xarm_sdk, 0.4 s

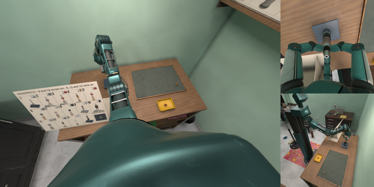R 669 23 982, 0 -1 -100, -78 -63 1, 21, tips 0 -20 135, 15 9 135, -16 9 136. Base. Camera 98 -24 1494, 48 -19 -86, -36 -93 0
arm.set_servo_cartesian([668.9, 23.5, 981.7, 179.5, -0.1, -51.1])
arm.set_gripper_position(119)
arm.move_thumb(0.0, -20.0, 135.1)
arm.move_index(15.1, 8.7, 135.1)
arm.move_middle(-16.1, 9.3, 135.7)
base.move(0.0, 0.0, 0.0)

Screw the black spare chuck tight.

arm.set_servo_cartesian([669.7, 23.6, 981.6, 180.1, -0.1, -4.2])
arm.set_gripper_position(94)
arm.move_thumb(0.0, -15.2, 136.7)
arm.move_index(13.1, 7.3, 136.4)
arm.move_middle(-12.6, 7.6, 136.9)
base.move(0.0, 0.2, 0.0)
